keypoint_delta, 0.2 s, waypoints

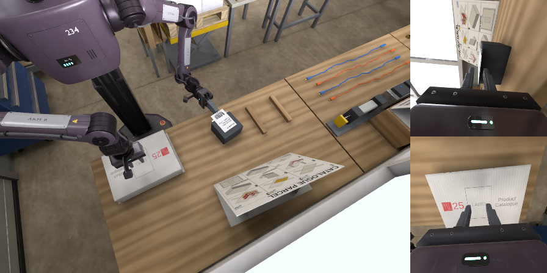R -275 747 217, 0 100 1, -89 0 -46, 35. L 58 830 512, 60 -1 -80, 0 100 -1, 21. Base. Camera 908, 0 91 41, 100 -1 0

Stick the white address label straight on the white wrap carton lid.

R501500500499500500500500499 L508499490500498500500506500 B500500500
